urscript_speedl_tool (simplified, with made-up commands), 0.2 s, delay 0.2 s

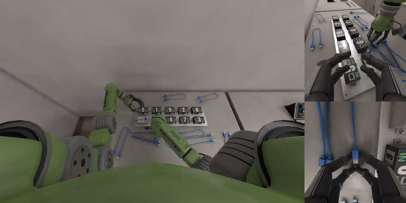R 41 824 184, 2 100 0, 2 0 100, 14, tips 18 -14 147, 18 16 147, -18 8 147, -18 -7 147. L -91 726 356, 77 57 -29, -34 -1 -94, 27, tips 18 22 147, 18 -21 147, -18 -21 147, -18 21 147. Base. Head 0 60. Camera 840, 0 87 49, 100 0 0

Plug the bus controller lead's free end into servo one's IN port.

right: speedl(in_tool([0.000, 0.000, 0.000, 0.00, 0.00, 0.00]), a=5)
right: rq_move(255)
right: set_thumb([0.000, 0.068, -0.054])
right: set_index([0.000, -0.090, -0.085])
right: set_middle([0.000, -0.092, -0.091])
right: set_ring([0.000, 0.089, -0.091])
left: speedl(in_tool([0.000, 0.000, 0.000, 0.00, 0.00, 0.00]), a=5)
left: rq_move(200)
left: set_thumb([0.000, 0.000, 0.000])
left: set_index([0.000, 0.000, 0.000])
left: set_middle([0.000, 0.000, 0.000])
left: set_ring([0.000, 0.000, 0.000])
set_base([0.000, 0.000, 0.00])
set_head([0.00, 0.00])
